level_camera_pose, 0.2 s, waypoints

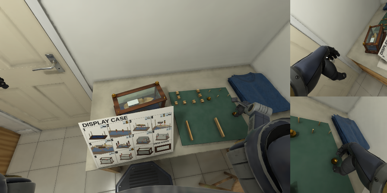R 587 734 363, 0 100 0, 64 0 77, 40, tips 15 20 124, 24 74 125, 6 75 125, -10 41 65, -22 39 59. L -458 317 210, 8 98 19, -36 21 -91, 66, tips 15 -6 125, 21 -87 125, 4 -87 125, -12 -88 122, -27 -89 109. Base. Head -9 56. Camera 1576, 0 83 55, 100 0 0
R647683341500600500564500577040t500500500i500500500m500500500r500500500l500500500 L386579302508598519464521409066t500500500i500500500m500500500r500500500l500500500 B500500500 E500500

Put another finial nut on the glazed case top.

R646687341499600500564501577040 L386579303l500499500
